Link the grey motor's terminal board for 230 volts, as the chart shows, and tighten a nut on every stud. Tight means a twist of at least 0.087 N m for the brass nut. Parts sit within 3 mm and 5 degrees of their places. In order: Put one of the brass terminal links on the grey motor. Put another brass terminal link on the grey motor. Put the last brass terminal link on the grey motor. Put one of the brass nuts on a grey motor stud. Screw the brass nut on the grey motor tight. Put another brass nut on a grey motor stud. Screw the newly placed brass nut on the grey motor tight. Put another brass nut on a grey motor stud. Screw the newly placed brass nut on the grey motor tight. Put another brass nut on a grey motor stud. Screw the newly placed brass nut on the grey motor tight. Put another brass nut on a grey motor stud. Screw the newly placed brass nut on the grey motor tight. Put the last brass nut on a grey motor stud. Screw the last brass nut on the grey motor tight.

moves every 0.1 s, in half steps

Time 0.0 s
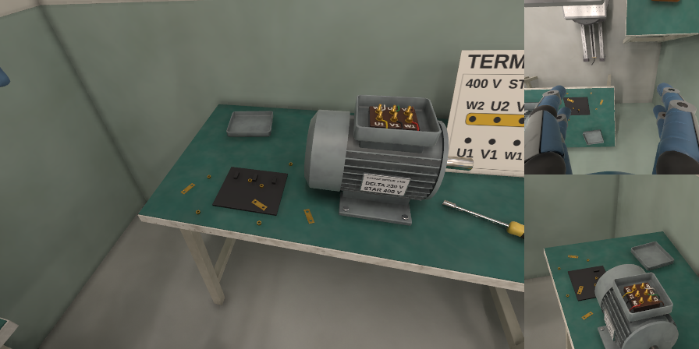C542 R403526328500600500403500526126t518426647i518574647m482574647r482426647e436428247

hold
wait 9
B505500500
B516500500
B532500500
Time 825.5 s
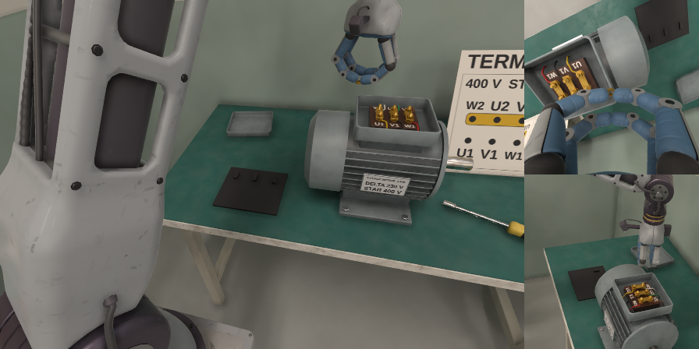C542 R548564388500600500418500557005t519489630i518510630m482506630r482494630e487482318

R532512487
R529514488
R528516490
R524516493
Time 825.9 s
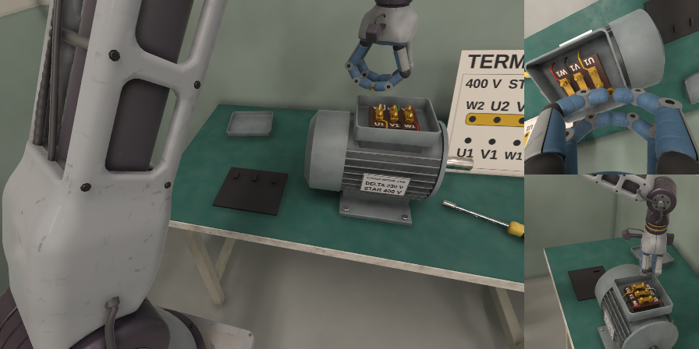C542 R554567386500600500418500557005t519489630i518510630m482506630r482494630e491484318

R523516492
R518514492
R514512494
R509508496
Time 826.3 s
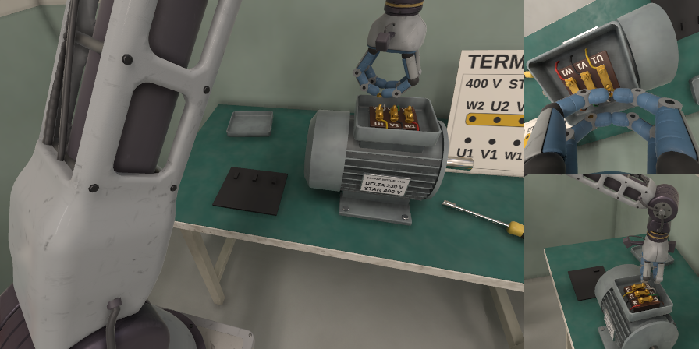C542 R558570384500600499418500557005t519489630i518510630m482506630r482494630e494485319

R508506498
hold
hold
hold
R500504500
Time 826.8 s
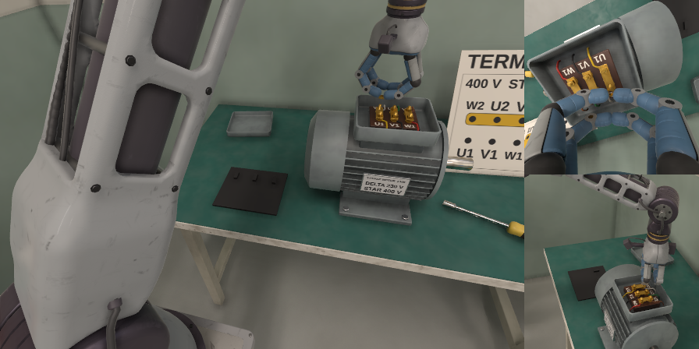C542 R559571384500600499418500557005t519489630i518510630m482506630r482494630e494486319

R500508500
R502508501
R502508501
R502508501
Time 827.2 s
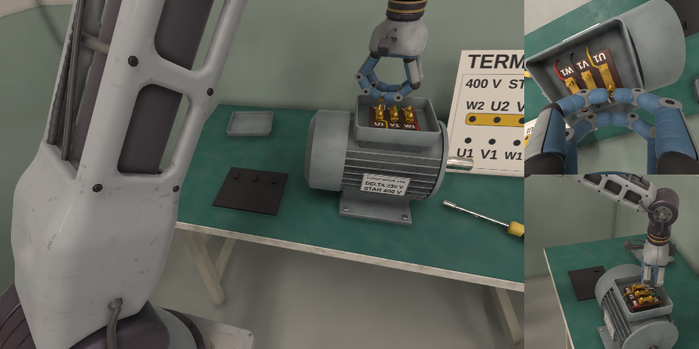C542 R559572384500600500418500557005t519489630i518510630m482506630r482494630e495486319

R500506500
R500504500
R500504500
hold
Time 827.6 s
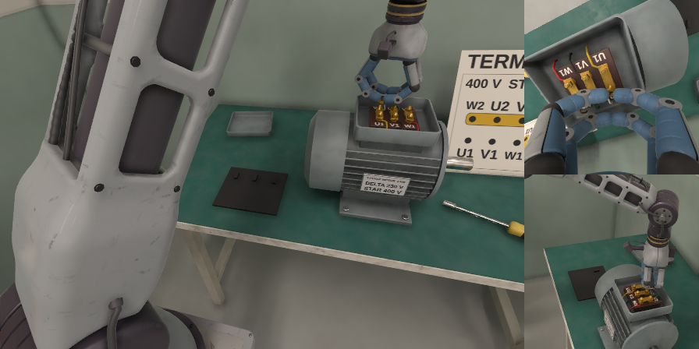C542 R559573384500600499418500557005t519489630i518510630m482506630r482494630e495486319

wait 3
R501500498
R501502498
R502504501
hold
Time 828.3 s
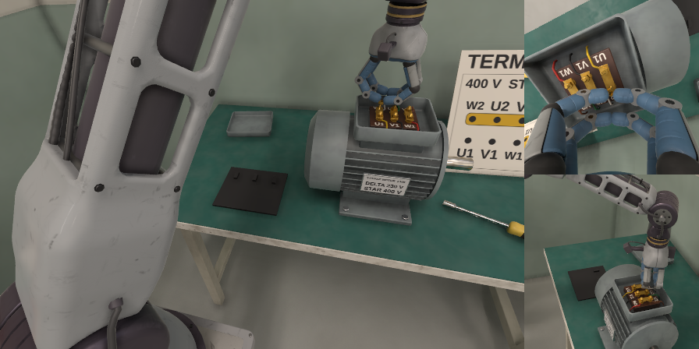C542 R559574384500600499418500557005t519489630i518510630m482506630r482494630e495486320

R500504500
R500504500
R500504500
hold
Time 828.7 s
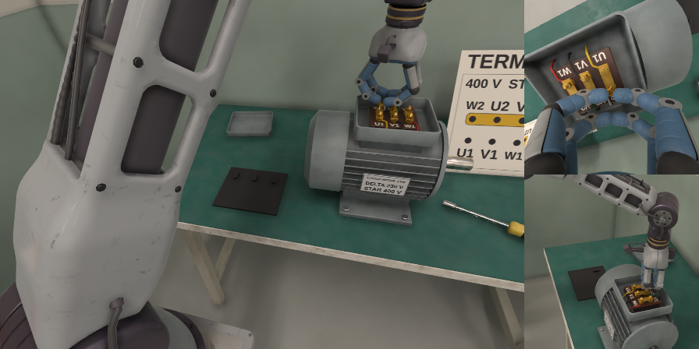C542 R559575384500600499418500557005t519489630i518510630m482506630r482494630e495487320

R500502500
R500504500
hold
R500502500
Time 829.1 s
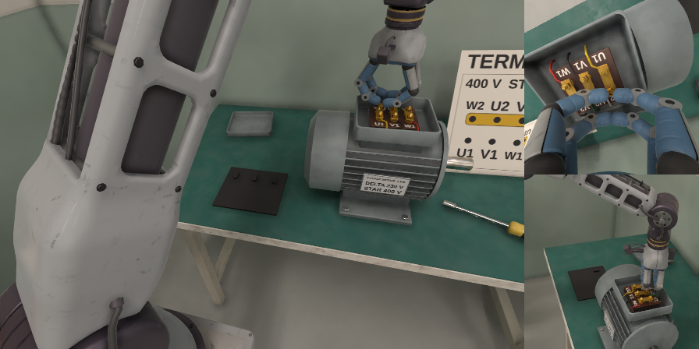C542 R559575384500600499418500557005t519489630i518510630m482506630r482494630e495487320

R500502500
hold
R501502498
hold
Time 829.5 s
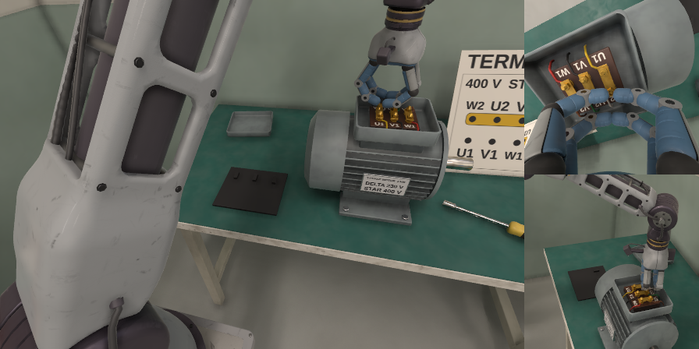C542 R559575384500600500418500557005t519490630i518510630m482506630r482494630e495487320

R500502500
R500500500
hold
hold
Rt500503499i500494497m500496498r500504498
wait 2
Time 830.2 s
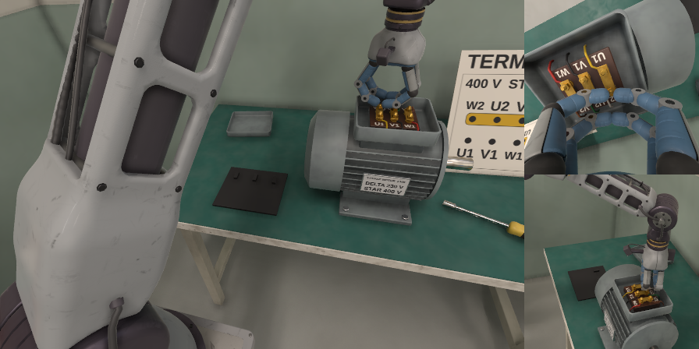C542 R559576384500600500418500557005t519490630i518511631m482506630r482494630e495487320

R503500499500504500500
R503500499502512501500
R504500497502522501500
R504500497500530500500
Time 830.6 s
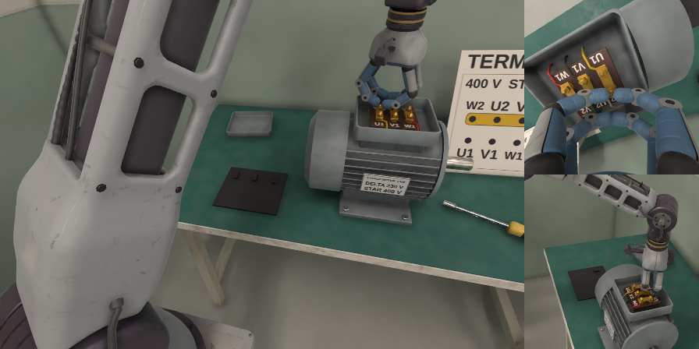C542 R559576384499600500424499564005t519490630i518511631m482506629r482494630e496487320

R505500496500536500500
R505500496501538498500
R504500493502538496500
R503500495501536494500
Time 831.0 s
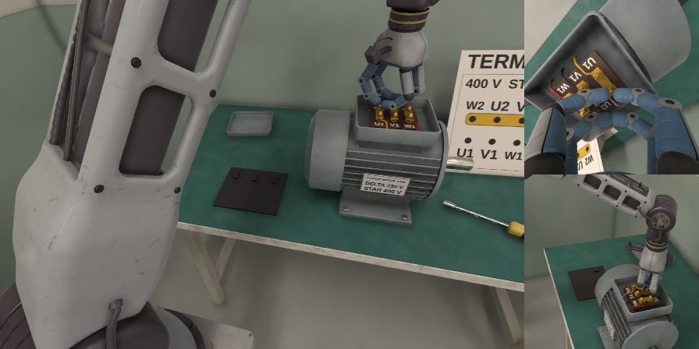C542 R560576383501600501444500583005t519490630i518511631m482506629r482494630e495486319

R503500495500536491500
R503500495498534490500
R503500495498534487500
R501500494496534486500
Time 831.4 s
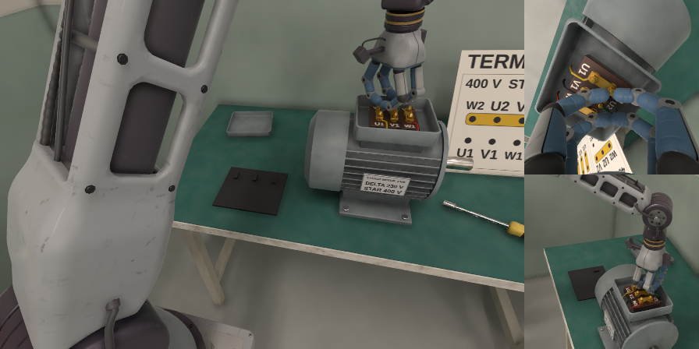C542 R561575382508600499468504595005t519490630i518511630m482506629r482494630e493484318

R500500496496534486500
R500500496495534488500
R501500494494536490500
R501500494495536493500
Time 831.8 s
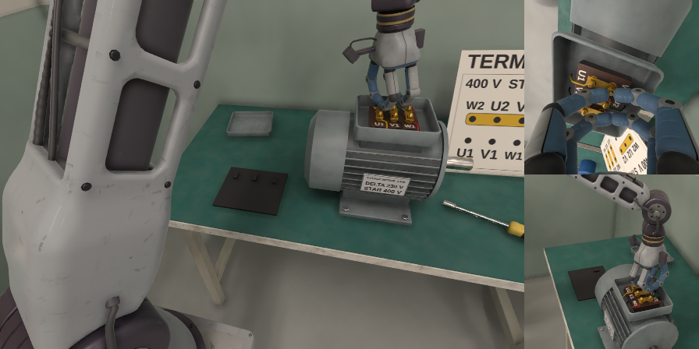C542 R561575380516598492494509599005t519490631i518511630m482506629r482494630e491484319

R500502496497536496500
R500502496498536499500
R500502496500538500500
R499500493500538500500
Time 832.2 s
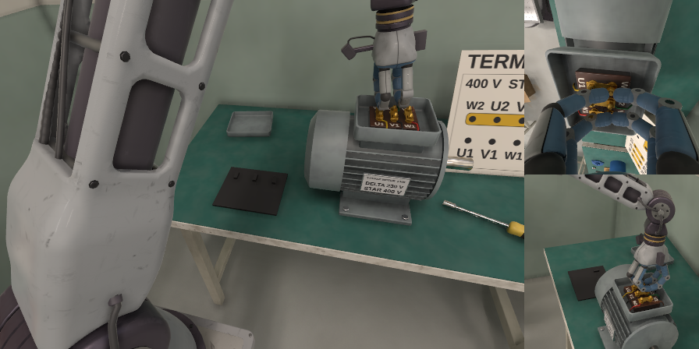C542 R561575379515598486522510597005t519490631i518510630m482506629r482494630e492485321

R498500495500538500500
R500500496500536500500
R500502496500536500500
R498502495500538500500
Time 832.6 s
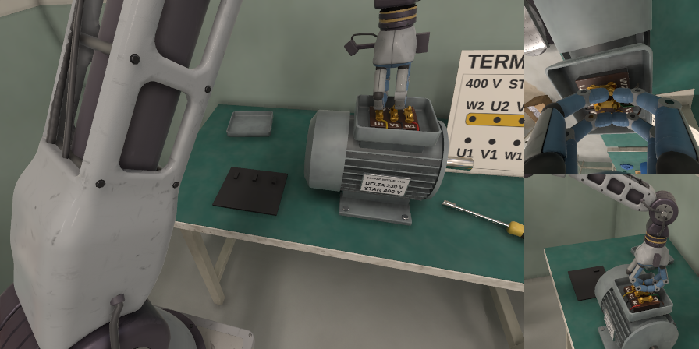C542 R561575378510598483547510587005t519489631i518510630m482506629r482494630e493487322

R497502496500538500500
R497502496500536500500
R498502495500536500500
R498502495500538500500
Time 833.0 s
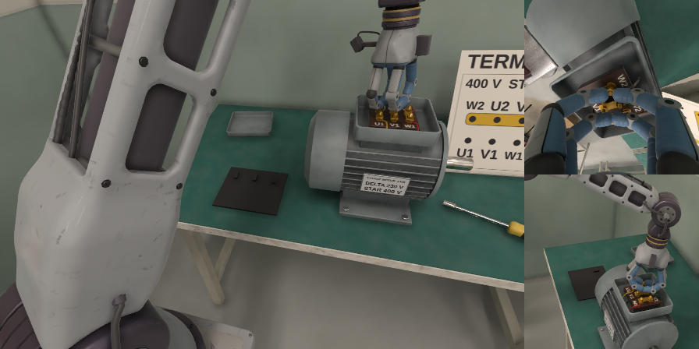C542 R560575377505598481570510571005t519489631i518510630m482506629r482494630e495488322

R497502496498538499500
R496502495498536499500
R497502496500534500500
R497502496500530500500
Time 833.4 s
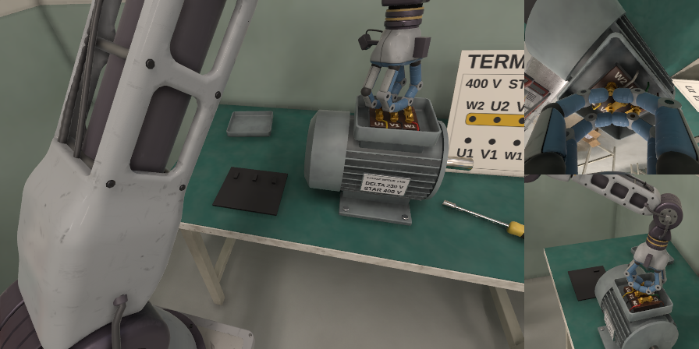C542 R559575376500598480586510550005t519489631i518509630m482506629r482494630e496489322

R498502499500520500500
hold
R500502500500502500500
hold
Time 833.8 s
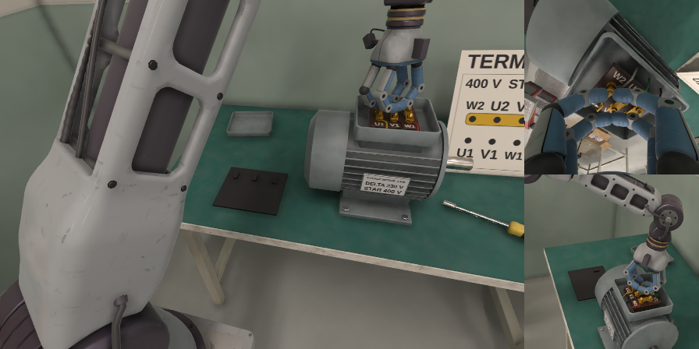C542 R559575376498598480590510541005t519489631i518509630m482506629r482494630e497489322

hold
Rt500502499i500498499m500498499r500502499
Rt500501500i500499500m500499500r500501500
Rt500499500i500501500m500501500r500499500
hold
Rt500498500i500502500m500501500r500499500
Rt500498500i500502500m500501500r500499500
Rt500496500i500503500m500503500r500497500
Rt500497500m500504500r500496500
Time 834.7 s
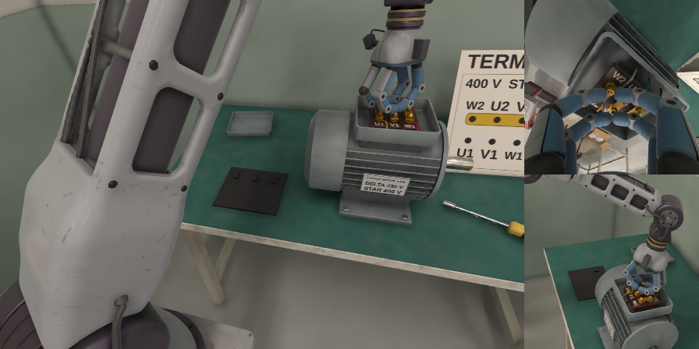C542 R559575376498598480590510541010t519486631i518512630m482508630r482492630e497489322

R500500500t500499500m500505500r500495500
Rt500501500
R500498500500498500500
R502494501500492500500
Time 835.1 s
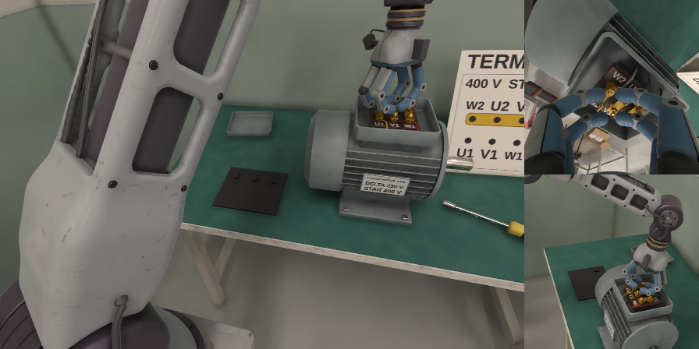C542 R559575376498598480590510542012t519485631i518513630m482513630r482487630e497489322

R504494502498476504500m500501501
R507496504493454510500
R509500509488432509500
R507500513488416505500
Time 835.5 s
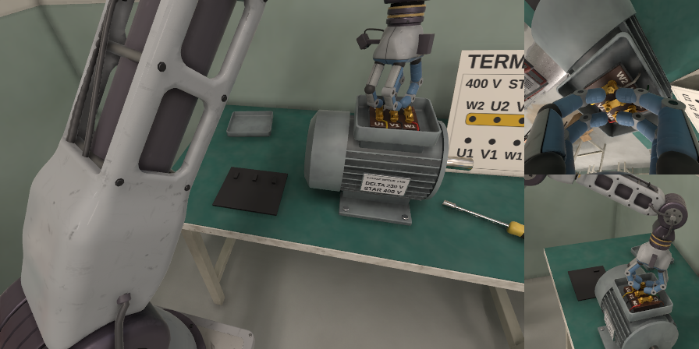C542 R560574377501597475572517568012t519486631i518513630m482514631r482487630e497491325

R504500514492406502500
R502500513496404500500
R502500513500404504500
R500500516501406514500
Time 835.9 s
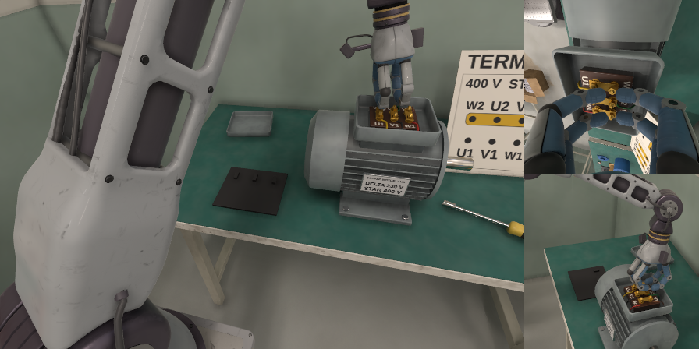C542 R561574379516596478511521597012t519486631i518513630m482514631r482487630e493488324

R499504515500406521500
R495502513498406517500
R492500511497404510500
R489500512498404504500
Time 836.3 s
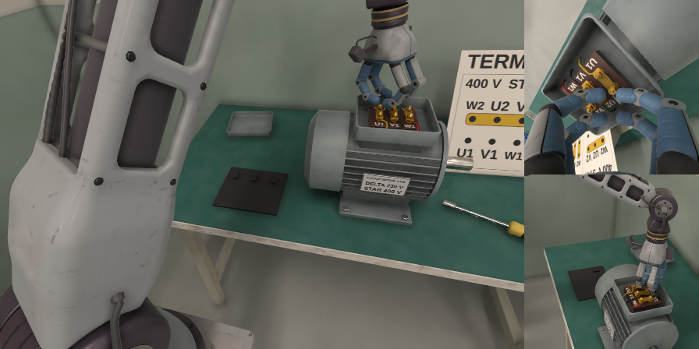C542 R560575383517598488443520580012t519486631i518513630m482514631r482487630e491486322

R486500509503404499500
R486498506503404499500
R486498501503402499500
R486500501504402502500
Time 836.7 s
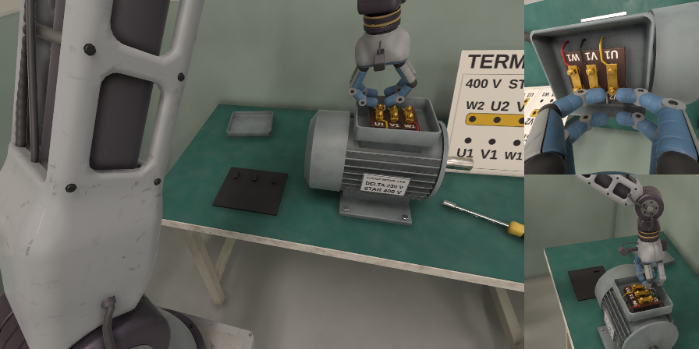C542 R558575385520598503404519523012t519486631i518513630m482514631r482487630e487481316

R488498498505408507500
R490500497500420516500
R493500496498438517500
R496506500499462511500
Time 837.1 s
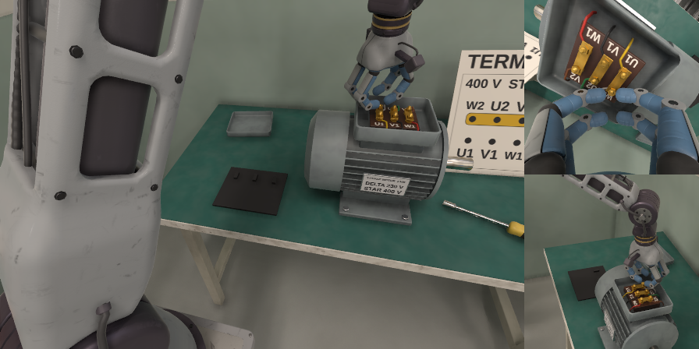C542 R555575385506599513407510466012t519486631i518513630m482514631r482487630e489480313

R497506501500482504500
hold
hold
R501500498500500500500
hold
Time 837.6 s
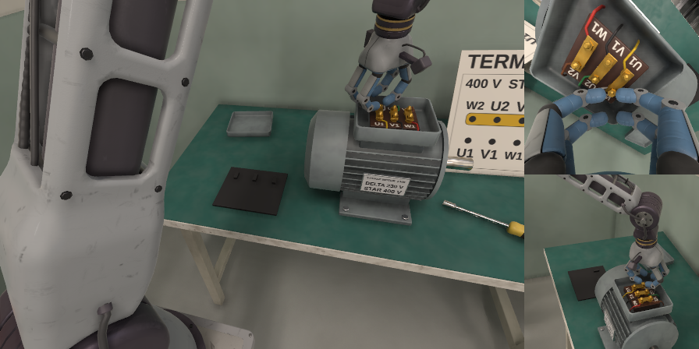C542 R555575384503599513410509458012t519486631i518513630m482514631r482487630e490481314

hold
Rt500504500i500497501m500497500r500503501
Rt500505500i500496501m500495500r500504501
Rt500505500i500495500m500495500r500505500
Rt500504500i500500499m500495500r500505500
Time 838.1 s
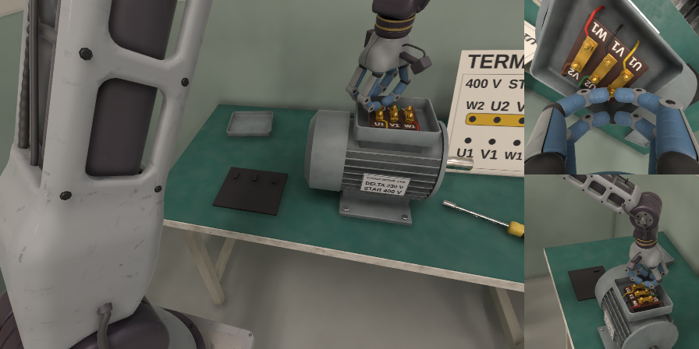C542 R554575384503599513410509458005t519490631i518511631m482510631r482490631e490481313

Rt500499500m500495500r500505500
Rt500500499i500497498m500498499r500501499
Rt500502498i500493498m500497497r500503497
Ri500493497m500496496r500504496
Rt500503498
Ri500493497
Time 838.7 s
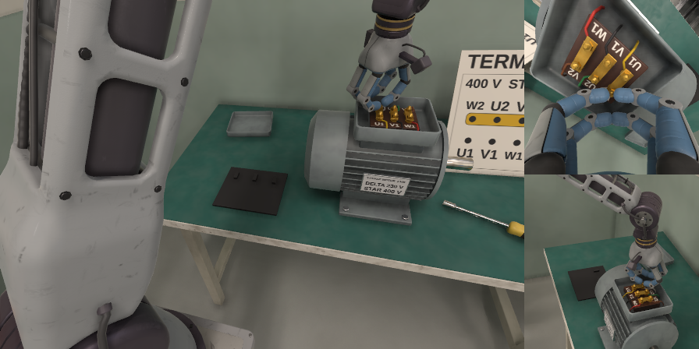C542 R554575384503599513410509458005t519490630i518511631m482506629r482494629e490481313

Rr500503499
Rm500497499
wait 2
R502502501500504500500
R502500501501512498500
R504500502503522495500
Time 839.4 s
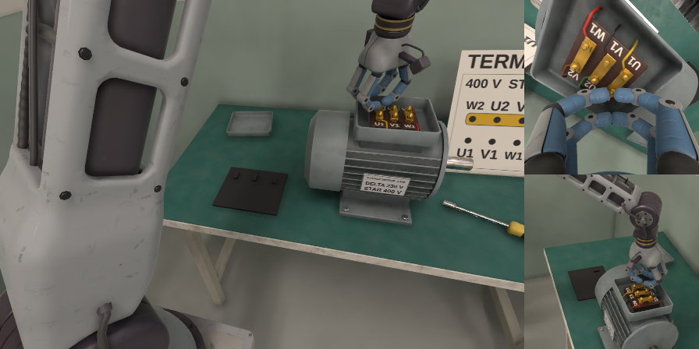C542 R555575384504599513408509462005t519490630i518511631m482506630r482494629e489481313

R505502503503530490500
R505502503503534490500
R505502503503536490500
R505502503503536490500
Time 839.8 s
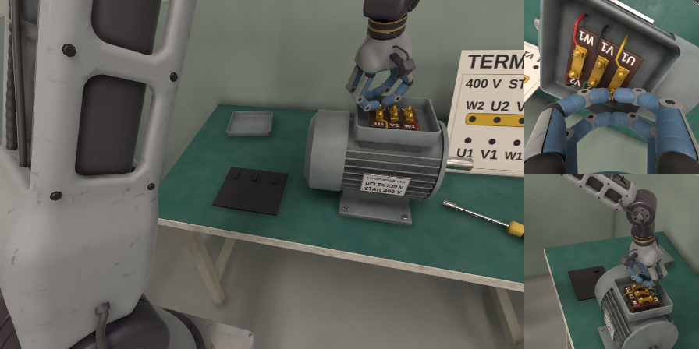C542 R556575385514598513402516485005t519490630i518511630m482506630r482494629e487479313

R506502501501538494500
R508502502499538497500
R508502502500538500500
R506502501500538500500
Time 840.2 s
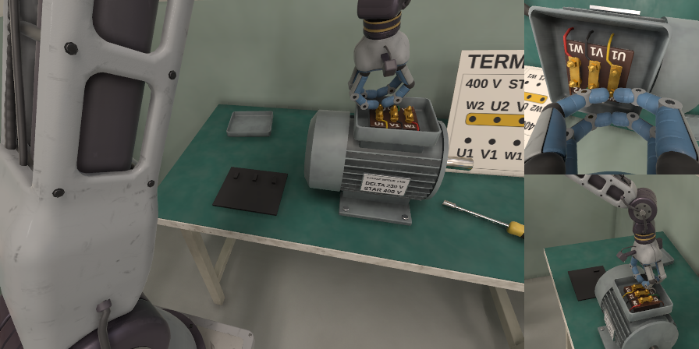C542 R557575385520598508403519513005t519490630i518511630m482506630r482494629e486480314

R508502502500538500500
R509502500500538500500
R507502499500538500500
R507502499500538500500
